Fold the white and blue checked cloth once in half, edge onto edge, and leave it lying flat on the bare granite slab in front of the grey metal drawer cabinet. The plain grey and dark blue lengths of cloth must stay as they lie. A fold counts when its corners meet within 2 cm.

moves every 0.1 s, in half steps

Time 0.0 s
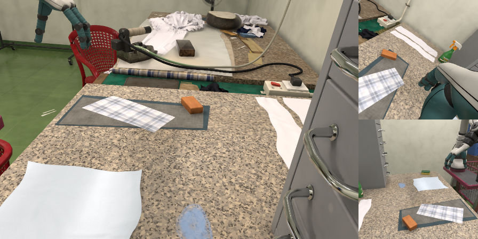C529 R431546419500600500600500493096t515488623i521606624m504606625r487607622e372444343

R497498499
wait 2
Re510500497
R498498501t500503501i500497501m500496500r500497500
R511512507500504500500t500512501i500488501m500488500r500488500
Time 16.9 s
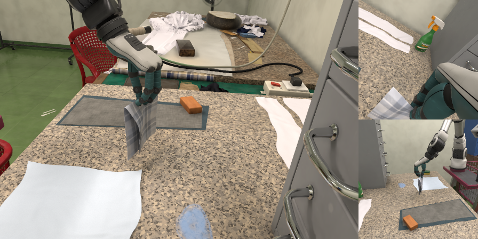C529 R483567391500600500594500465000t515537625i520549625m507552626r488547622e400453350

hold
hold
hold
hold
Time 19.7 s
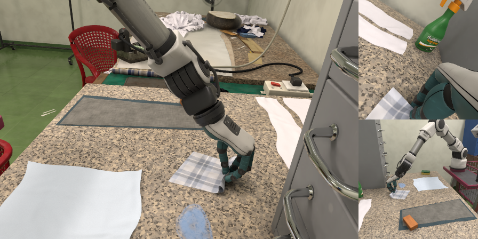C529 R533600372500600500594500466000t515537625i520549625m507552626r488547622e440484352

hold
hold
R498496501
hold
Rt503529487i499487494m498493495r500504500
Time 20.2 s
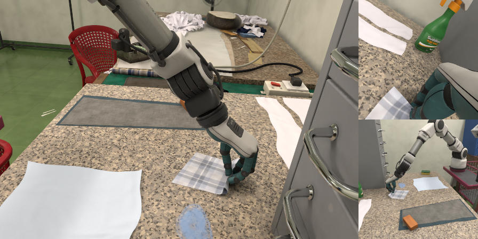C529 R535601371500600500594500466000t515537625i520549625m507552626r488547622e441485352

Rt501509496i500502499m497503498r500511501
Rt500495499i501512500m498510499r500514500
Rt501491500i502514501m499511500r500510500
Rt501489500i502513499m500509500r500507499
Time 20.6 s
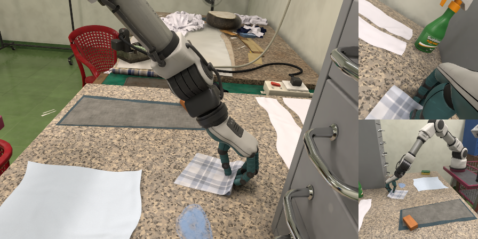C529 R534601371500600500594500466014t515533624i521562626m504562625r487561622e441485352

Rt500494500i500505500m500503500
Rt500499500i500500499
Rt500495500i499504500m500505500r500507500
R498488501t500488500i500511500m500512500r500510500
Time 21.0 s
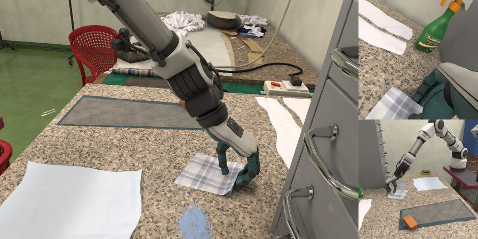C529 R534601371500600500594500466023t515528624i521566625m504566625r487566622e441485352

R498478501r500511500
R497462499r500508500
R494450501
R479452508
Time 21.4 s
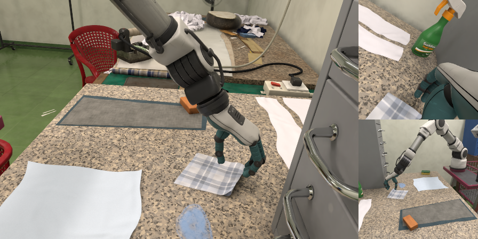C529 R534593371501600500594499466043t515518624i521576625m504576625r487576622e438481350

R462464514500502500500
R447480520
R443494522498504501500
R451516520
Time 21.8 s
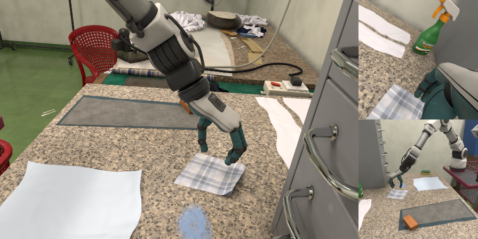C529 R525590375501600500593500464043t515518624i521576625m504576625r487576622e432475352

R464534515501504502500
R479542508
R492536502
R497520499
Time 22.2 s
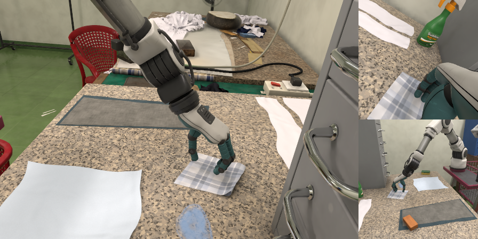C529 R520598377500600500593500462043t515518624i521576625m504576625r487576622e431478358

hold
R498498501
hold
hold
R496502500
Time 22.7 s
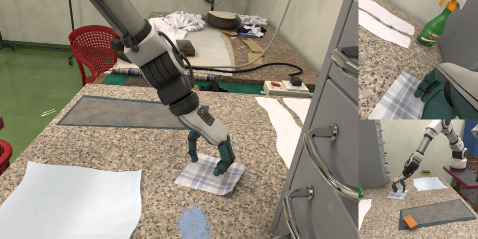C529 R520599377500600501593500462043t515518624i521576625m504576625r487576622e432478358

R494506501
R495508503e505506501
R495506503
R494506501497500499500
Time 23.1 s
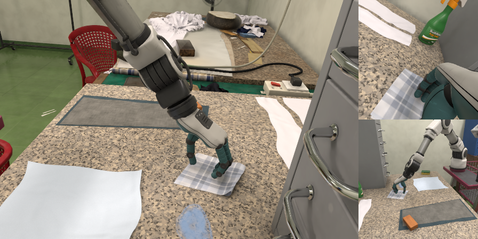C529 R519601378500600500593500462043t515518624i521576625m504576625r487576622e432479359

R494506501
R496508500
R497508499
R500506500
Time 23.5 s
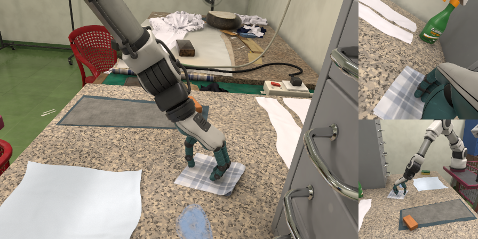C529 R519603378500600499593500462043t515517624i521575625m504576625r487576622e432480361

R500506500
R497496499
hold
hold
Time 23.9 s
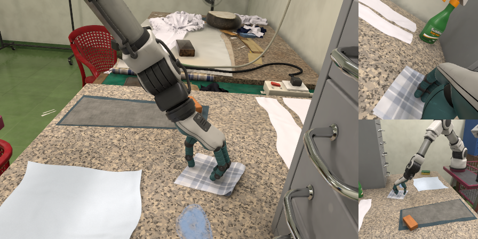C529 R519603378500600499593500462043t515517624i521576625m504576625r487576622e432480361

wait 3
R500498500
R500500500
hold
hold
R500498500500502500500
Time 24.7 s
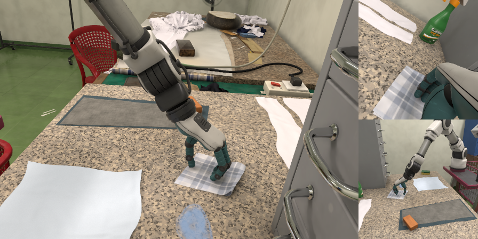C529 R519603378500600499593500462043t515517624i521575625m504576625r487576622e432481361

R501498502500504500500
R504500502500506500500t500501500
R504498502500506500500
R503498501500506500500i500501501
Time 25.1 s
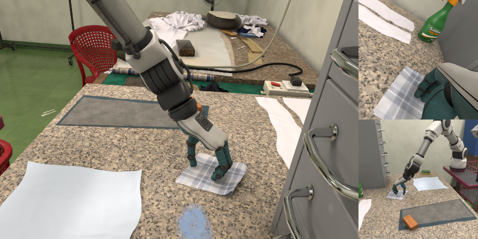C529 R520603378500600499591500459042t515518624i521575625m504576625r487576622e433481361

R503498501
R504498502500504500500
R504500502500506500500i500502500
hold
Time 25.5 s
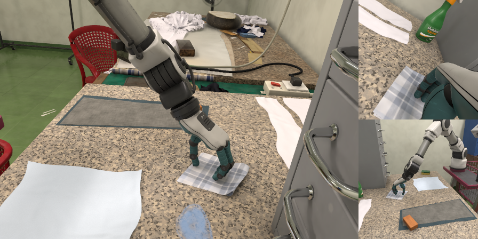C529 R521603379500600499590500455042t515518624i521575626m504576625r487576622e434482361

hold
hold
R497494499t500497500i500504500m500502500r500502500
R497486499t501493500i500508499m500506500r500506500
R499470498501496502500t500493500i500508499m500506500r500506500
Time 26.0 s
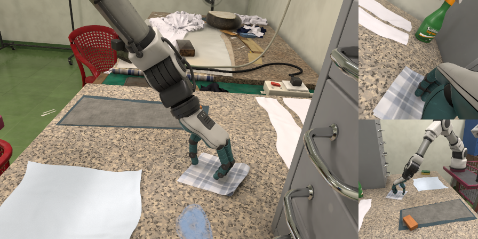C529 R521601379500600499590500456051t515514624i521581625m504579625r487580622e434482361

R503458498501490502500i500504500
R520462495502480499500r500502500
R536476494502472499500i500499500
R547488493501468502500i500499500
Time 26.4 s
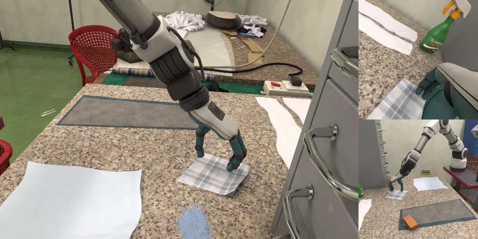C529 R526595378499600500596501471056t515511624i521583625m504582625r487583622e434479355

R551494492501466502500
R551498492501466502500
R549502492503468501500
R531512493503476501500
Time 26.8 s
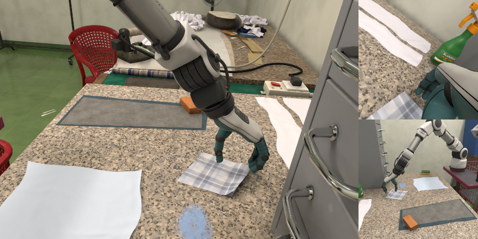C529 R537596376498600500600502494056t515511624i521583625m504582625r487583622e442483344

R514522496502486499500
R503518501500494500500
R498504501500498500500
hold
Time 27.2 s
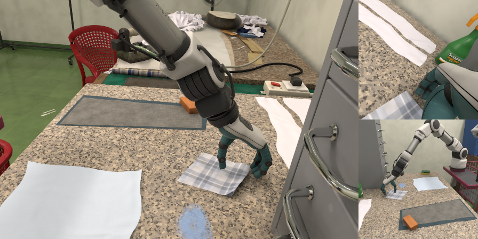C529 R538599376497600500600503498056t515511624i521583625m504582625r487583622e445486342

hold
R503504505496500498500
R508510509491500496500
R505512509
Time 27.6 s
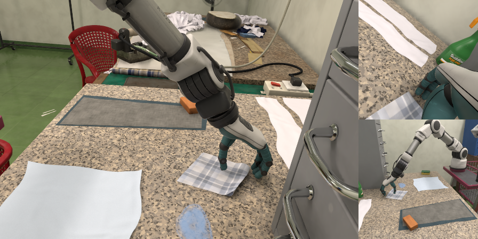C529 R539601376499600497600501498056t515511624i521583625m504582625r487583622e445487345

R501508502
R500506500
R498504501
hold
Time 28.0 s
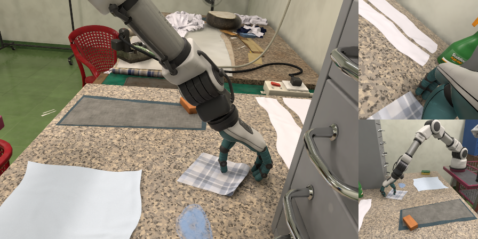C529 R539603377499600496600501498056t515511624i521583625m504582625r487583622e445489346

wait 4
R499496498
hold
R499496498
hold
hold
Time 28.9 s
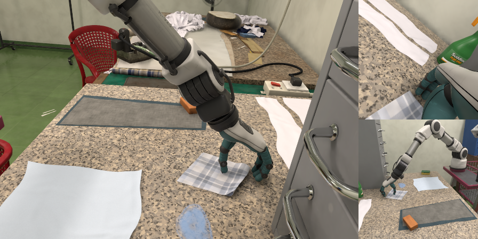C529 R540603376499600496600501498056t515511624i521583625m504582625r487583622e445489346

R498498501
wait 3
R497498499
hold
R498498501
R498498501
hold
hold
R500498500t501504500i500498500m500499500r500494500
R503498501t501511500i500494500m500497500
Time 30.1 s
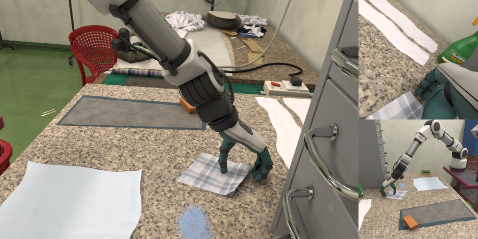C529 R539603376499600496600501498056t515511624i521583625m504582625r487583622e446489346

Rt501506500i500497500m500499500
R502498499t501516498i500491499m500495499r500497500
R503498501t502527493i500484497m500490498r500496500
R504498500t502528492i500483497m500489498r500496500
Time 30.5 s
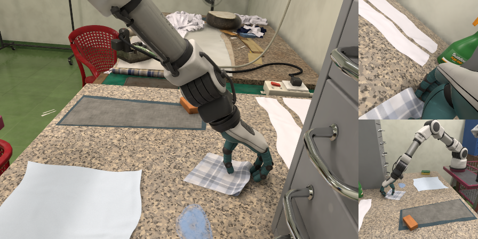C529 R540603376499600496600501498031t516528623i521572624m504576624r487576622e446490346

Rt501515496i500490498m500492499r500494500
Rt499499502i500498501m500495501r500493500
Rt499492504r500492500
Rt499491504i500502502r500494500
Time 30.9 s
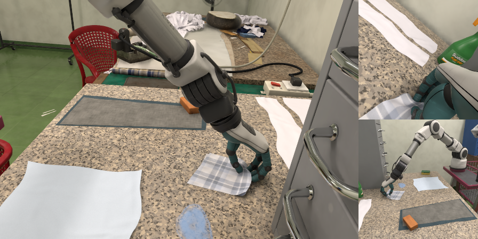C529 R541603376499600496600501498011t516539621i521563624m504568624r487568622e446490346

Ri500501501m500498501r500495500
Rt499495502r500496500
hold
Rt500497501r500498500
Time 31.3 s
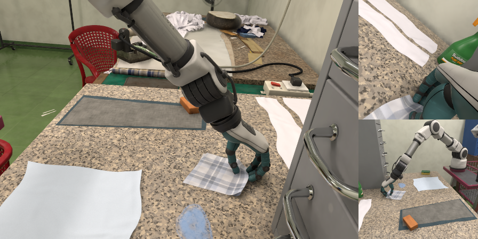C529 R541603376499600496600501498017t516533623i521564625m504566625r487562622e446490346

Rm500499500r500498500
Rt500498501
R498494501t500496501i500502501m500501500r500501500
R498488501t500489501i500509501m500508500r500511501
R497476499t500482501i500516501m500516501r500516500
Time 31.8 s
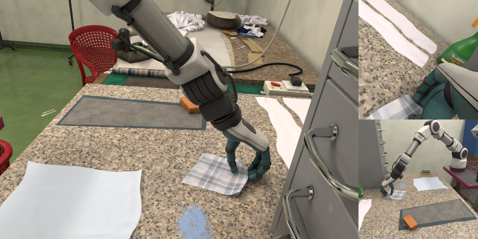C529 R541602376499600496600501498024t515528624i521567626m504567625r487563622e446489345

R497460499t500482500i500516500m500516500r500520500
R489454504502508499500e486476492
R476458510502522499500r500508499e476474514
R464474517502532499500e472480535
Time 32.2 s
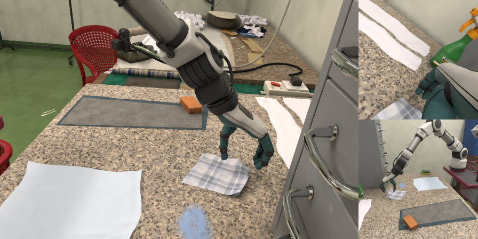C529 R538594378499600497599500488057t515511624i521583626m504583625r487583622e443484345

R457486521502536499500
R452496522502536499500r500501500
R451498523502536499500
R459506518502532499500
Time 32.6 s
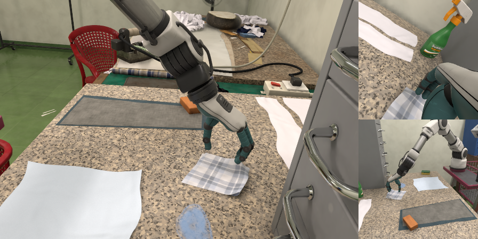C529 R529593382500600499594500465058t515510624i521583626m504583625r487584621e436481355

R474520511501526497500
R489522504500516500500
R495510503500506500500
hold
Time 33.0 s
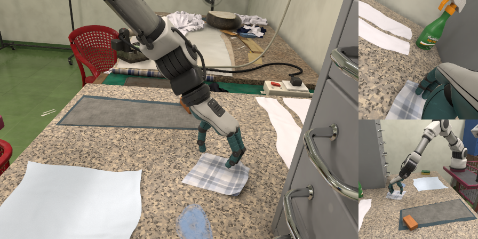C529 R526597383500600500588500453058t515510624i521583626m504583625r487584621e435483360

hold
hold
R495498510496496500500t500513500i500488500m500488500r500488500
R492500521491492501500
R489500528489490502500t500512500i500488500m500488500r500488500
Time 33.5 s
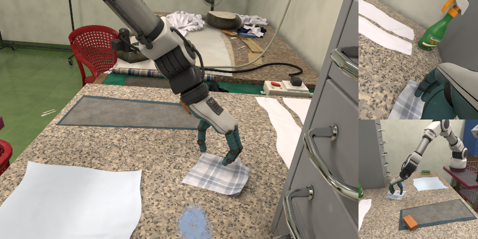C529 R526597386500600497590499456041t515519624i521575626m504574625r487575622e435484361

R489500528489490502500t500509500i500494500r500495500
R490502527491490501500t500502500i500494500m500495500r500495500
R491506524491490501500t500502500m500496500r500496500
R493512516493494500500t500502499i500497499m500499499
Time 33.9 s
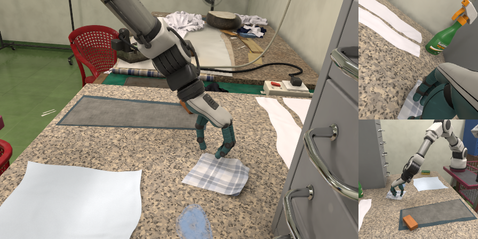C529 R524599391499599490593497463027t515525624i521567626m504567625r487568621e435486365

R497516507t501513497i500492498m500497499r500498500
R498512501t500504499i500497499m500499500
Rt501511497i500493498m500496499
Rt499494502i500504501m500501501
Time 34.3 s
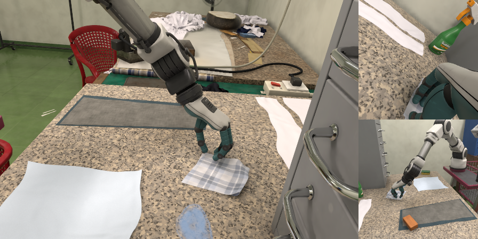C529 R524601392500599488593496464015t516533623i521561624m504565625r487566621e435488367

Rt499495502m500501501
Rt499489502i500510502m500506501r500504500
R499496498
R501496497i500504500
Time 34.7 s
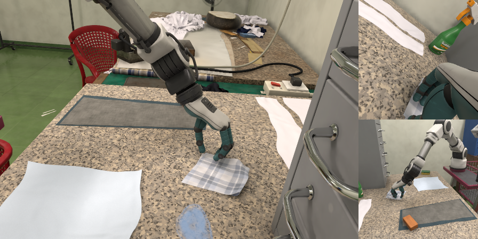C529 R524601392500599488593496464026t515527624i521567625m504568625r487568621e435488367

R502496499m500501500
R502498499
hold
hold
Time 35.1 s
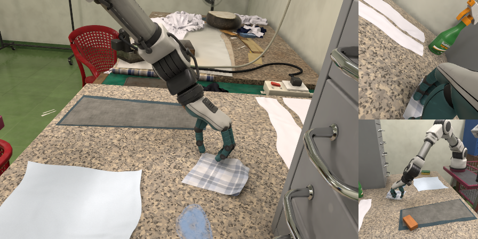C529 R524601391500599488593496464031t515524624i521570625m504570625r487570621e435488367

hold
R499500498
R500504500501500502500
R498504501
R497502499
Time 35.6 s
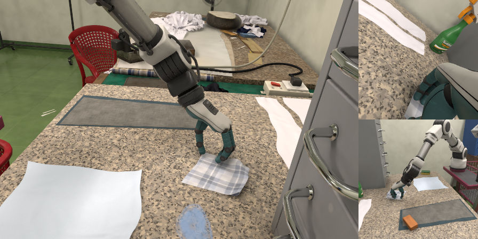C529 R524603391499599489593497464031t515524624i521570625m504570625r487570621e436489367

R497500499
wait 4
R497498499
hold
hold
R500500500
R498500501499498498500
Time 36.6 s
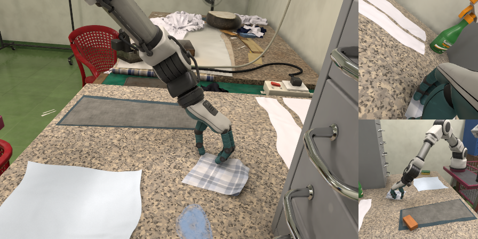C529 R524603391499599489593497464031t515523624i521569625m504570625r487570621e436489367

R497500499
R497500499499500498500
hold
Rt500500501
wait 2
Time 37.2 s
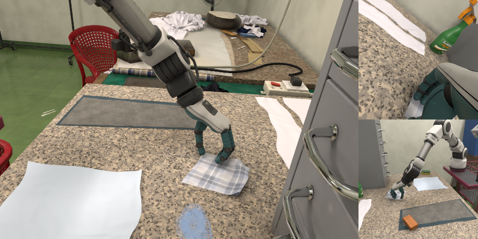C529 R524603391500599488593496464031t515524625i521570625m504570625r487570621e436489367

R499502498500500500500t501498500i500502500m500502500r500502500
R499502498500498500500t501497500
R502502499500496500500t501496500i500503500m500503500r500503500
R502502499499494498500t500496500
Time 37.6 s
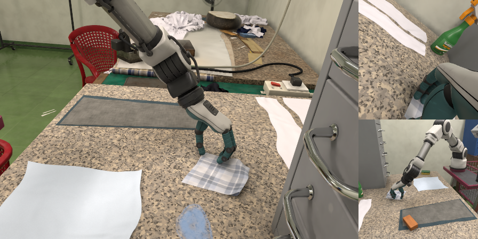C529 R525603391500599488594496466035t515522625i521572625m504572625r487573622e436489367

R500502500499494498500t501496500
hold
Rt501497500
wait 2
R499500498500506500500t501497501
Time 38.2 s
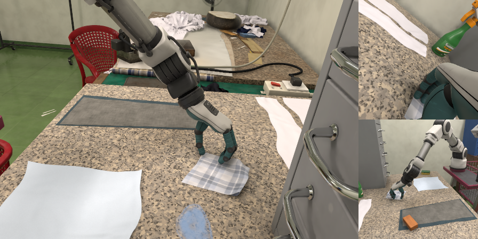C529 R525603391500599488595496468037t515521624i521573625m504573625r487574622e436489367

R498500497500512500500
R496502498500510500500
hold
R497502499
hold
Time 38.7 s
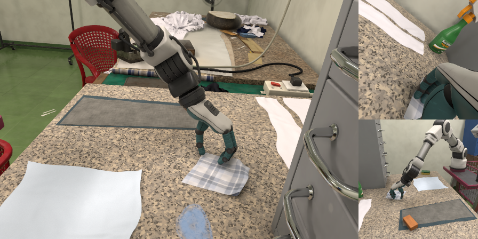C529 R525603391499599489593496463038t515520625i521573625m504573625r487574622e436490367

R497502499500500500500
hold
hold
R497502499498500501500
R497502499499500503500t501496500i500502500m500502500r500502500
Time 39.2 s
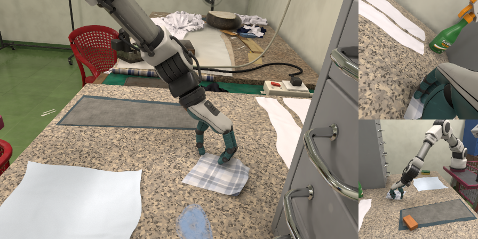C529 R525603391499599489593497463038t515520625i521573625m504573625r487574622e437490367

R499502498501498502500
R500502500500496500500t501494500i500503500m500503500r500503500
R500502500500494500500t501494500i500503500
R500502500t501494500i500503500
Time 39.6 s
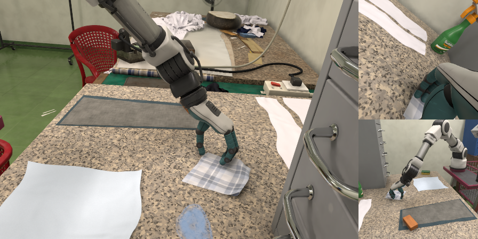C529 R525603391498599489593498465041t515519624i521575625m504576625r487576622e437490366

R500502500500498500500e506504494
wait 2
Rt501497501
Rt501498501
R496500500
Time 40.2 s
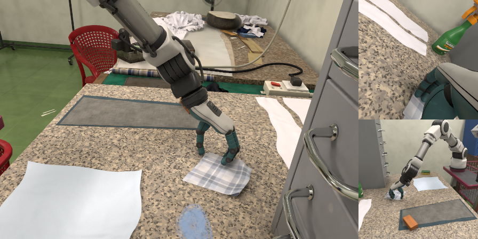C529 R526603391498599489594498466046t515516624i521577625m504576625r487577622e438490365

R495500499501500502500
R491500501i501501501
R488500500
R484500500t500499500i500499501
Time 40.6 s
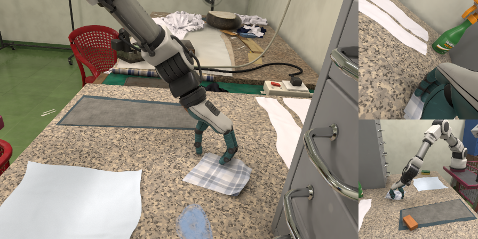C529 R525603391497599489594499466049t516514625i522580626m504576625r487577622e437489365

R486502499t500505499i500497499m500499499r500495500
R488502500t500512498i499493498m500497499
R491500501t499504499i500497499m500499500r500495500
R493496500t499499500m500501500r500504500
